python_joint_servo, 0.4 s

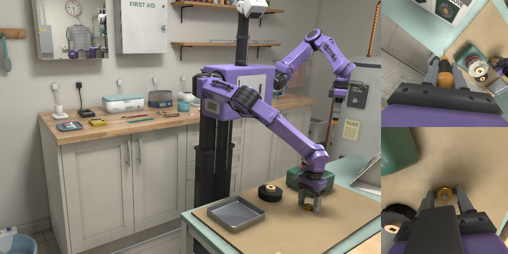R joints 92 9 47 67 -52 -61 -22, 554 -80 27, 0 0 -100, 100 -2 0, 56. L joints 165 42 18 121 -28 -78 -93, 422 266 322, 0 0 -100, 48 -88 0, 30. Torso joints 807. Base. Camera 1137 -1088 657, -77 56 -29, 58 81 2
right.servo_j([1.602, 0.159, 0.825, 1.178, -0.914, -1.069, -0.386])
right.gripper.move(0.056)
left.servo_j([2.872, 0.736, 0.321, 2.104, -0.481, -1.365, -1.618])
left.gripper.move(0.030)
torso.move(0.807)
base.move(0.000, 0.000, 0.000)

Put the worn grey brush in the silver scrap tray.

right.servo_j([1.652, 0.174, 0.827, 1.227, -0.895, -1.088, -0.365])
left.servo_j([2.874, 0.736, 0.321, 2.105, -0.480, -1.366, -1.617])
left.gripper.move(0.021)
